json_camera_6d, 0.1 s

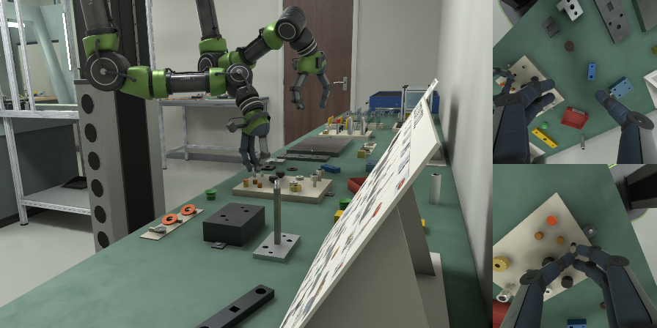R 25 5 1088, 1 97 25, -60 -20 77, 0, tips 0 -9 145, 12 10 147, -12 3 145. L 193 -180 1189, 3 97 22, 90 -12 42, 60, tips 0 39 146, 12 -38 146, -12 -38 146. Base. Camera 313, -3 -97 -23
{"right": {"position": [0.025, 0.005, 1.088], "rotation": [-0.799, 0.160, -0.579, -0.601, -0.198, 0.775], "gripper": 0.000, "thumb": [0.000, -0.009, 0.145], "index": [0.012, 0.010, 0.147], "middle": [-0.012, 0.003, 0.145]}, "left": {"position": [0.193, -0.180, 1.189], "rotation": [-0.438, -0.191, 0.879, 0.899, -0.122, 0.421], "gripper": 0.060, "thumb": [0.000, 0.039, 0.146], "index": [0.012, -0.038, 0.146], "middle": [-0.012, -0.038, 0.146]}, "base": [0.000, 0.000, 0.000]}

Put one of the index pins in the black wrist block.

{"right": {"position": [0.024, -0.007, 1.057], "rotation": [-0.818, 0.150, -0.556, -0.576, -0.211, 0.790], "gripper": 0.000, "thumb": [0.000, -0.002, 0.142], "index": [0.012, 0.001, 0.143], "middle": [-0.012, 0.002, 0.144]}, "left": {"position": [0.193, -0.180, 1.189], "rotation": [-0.438, -0.191, 0.879, 0.899, -0.122, 0.421], "gripper": 0.060, "thumb": [0.000, 0.039, 0.145], "index": [0.012, -0.038, 0.146], "middle": [-0.012, -0.038, 0.146]}, "base": [0.000, 0.000, 0.000]}
